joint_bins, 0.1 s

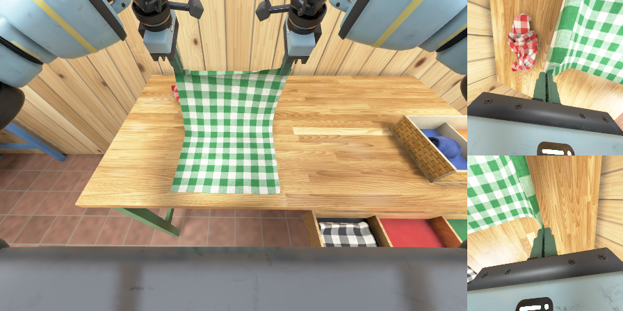R joints 133 25 -86 76 -98 89 -37, 657 -143 1027, 35 -1 -94, 94 -3 35, 2. L joints 127 26 -75 76 -105 94 -43, 663 158 1030, 36 -1 -93, -93 2 -36, 2. Torso joints 358. Base. Head 0 55. Camera 203 0 1248, 57 0 -82, 0 -100 0

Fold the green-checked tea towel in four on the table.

127 130 128 136 128 129 134 1 126 132 128 135 129 129 130 0 128 128 128 128 128 128
